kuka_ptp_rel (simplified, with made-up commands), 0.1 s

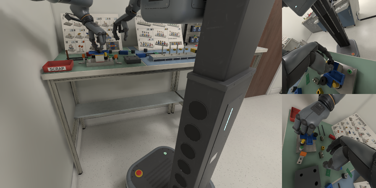R joints 93 60 -98 111 -116 43 -122, 509 -29 987, 0 0 -100, 88 47 0, 36, tips 17 20 124, 26 73 125, 6 73 125, -13 40 66. L joints 61 48 -62 90 113 -95 -101, 498 126 944, 0 -1 -100, 89 46 -1, 7, tips 16 -32 123, 25 -66 125, 6 -45 64, -13 -42 57. Torso joints 711. Base. Camera -278 454 1104, 68 -55 -48, -63 -78 1

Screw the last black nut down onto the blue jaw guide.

R: PTP_REL {A1 -0.03, A2 0.02, A3 -0.02, A4 -0.06, A5 0.05, A6 -0.08, A7 -0.09}
R: GRIP(36.6)
L: PTP_REL {A1 -0.03, A2 -0.12, A3 -0.05, A4 -0.11, A5 -0.05, A6 -0.10, A7 -0.25}
L: GRIP(0.0)
